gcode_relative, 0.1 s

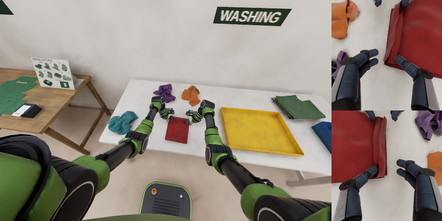R 679 -97 54, 42 47 -78, 88 0 47, 43, tips 0 -31 145, 12 30 147, -12 30 147. L 682 37 50, 42 -47 -78, -88 0 -47, 37, tips 0 28 145, 12 -27 147, -12 -26 146. Base. Head 8 52. Camera 109 10 861, 61 9 -79, 14 -99 0

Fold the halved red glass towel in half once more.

T1 G91 G1 X-1.5 Y0.3 Z-0.5 A0.0 B0.0 C0.0 S48.2
T1 M100 (middle) 0.0 1.4 0.0
T2 G91 G1 X-4.3 Y0.3 Z-0.5 A0.0 B0.0 C0.0 S38.2
T2 M100 (index) 0.0 -1.0 0.1
